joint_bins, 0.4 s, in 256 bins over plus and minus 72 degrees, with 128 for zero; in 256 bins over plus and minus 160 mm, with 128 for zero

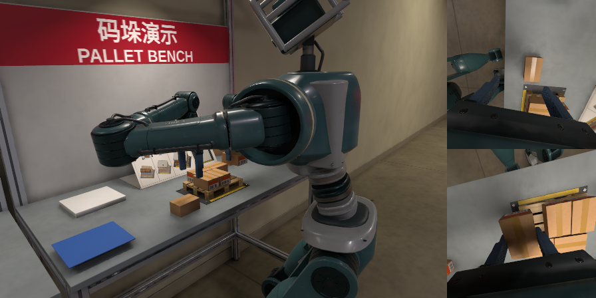R joints 86 54 -87 128 88 -92 88, 352 -189 119, 0 -1 -100, 25 97 0, 54. L joints 84 35 -78 122 90 -99 -27, 353 97 150, 1 0 -100, 92 -39 1, 88. Torso joints 379. Base. Camera -171 790 444, 49 -83 -26, -87 -50 -4

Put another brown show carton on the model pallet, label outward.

127 123 127 126 126 128 134 112 128 130 128 129 128 128 126 204 128 128 128 128
